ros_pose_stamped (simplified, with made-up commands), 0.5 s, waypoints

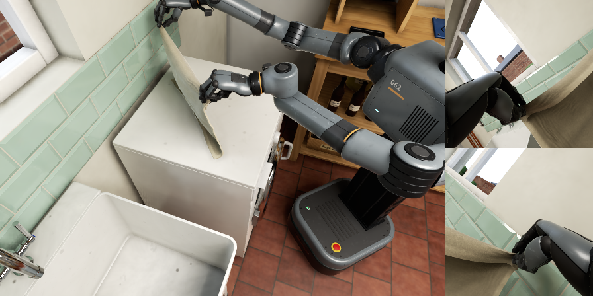R 630 -723 279, 62 -13 -77, 75 -17 63, 0, tips 16 34 123, 24 51 125, 6 50 125, -14 43 56. L 632 -271 281, 60 -28 -75, -68 32 -66, 0, tips 16 -34 123, 24 -50 125, 6 -50 124, -14 -42 56. Camera 832 294 825, -24 -56 -80, -91 42 -2
right_pose: {position: {x: 0.6305, y: -0.7229, z: 0.2789}, orientation: {x: 0.736, y: 0.588, z: 0.213, w: 0.260}}
right_gripper: {position: 0.0000}
right_thumb: {thumb_x: 0.0164, thumb_y: 0.0343, thumb_z: 0.1231}
right_index: {index_x: 0.0238, index_y: 0.0507, index_z: 0.1250}
right_middle: {middle_x: 0.0056, middle_y: 0.0496, middle_z: 0.1247}
right_ring: {ring_x: -0.0135, ring_y: 0.0427, ring_z: 0.0564}
left_pose: {position: {x: 0.6321, y: -0.2713, z: 0.2808}, orientation: {x: -0.502, y: 0.789, z: -0.300, w: 0.189}}
left_gripper: {position: 0.0000}
left_thumb: {thumb_x: 0.0155, thumb_y: -0.0338, thumb_z: 0.1235}
left_index: {index_x: 0.0237, index_y: -0.0496, index_z: 0.1246}
left_middle: {middle_x: 0.0056, middle_y: -0.0495, middle_z: 0.1243}
left_ring: {ring_x: -0.0135, ring_y: -0.0425, ring_z: 0.0564}

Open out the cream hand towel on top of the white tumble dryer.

right_pose: {position: {x: 0.6307, y: -0.7231, z: 0.2795}, orientation: {x: 0.736, y: 0.588, z: 0.213, w: 0.260}}
right_thumb: {thumb_x: 0.0205, thumb_y: 0.0634, thumb_z: 0.1104}
right_index: {index_x: 0.0227, index_y: 0.0325, index_z: 0.1166}
right_middle: {middle_x: 0.0056, middle_y: 0.0358, middle_z: 0.1159}
right_ring: {ring_x: -0.0133, ring_y: 0.0419, ring_z: 0.0571}
left_pose: {position: {x: 0.6320, y: -0.2710, z: 0.2811}, orientation: {x: -0.502, y: 0.789, z: -0.301, w: 0.189}}
left_thumb: {thumb_x: 0.0209, thumb_y: -0.0645, thumb_z: 0.1103}
left_index: {index_x: 0.0226, index_y: -0.0324, index_z: 0.1162}
left_middle: {middle_x: 0.0056, middle_y: -0.0364, middle_z: 0.1162}
left_ring: {ring_x: -0.0134, ring_y: -0.0425, ring_z: 0.0563}
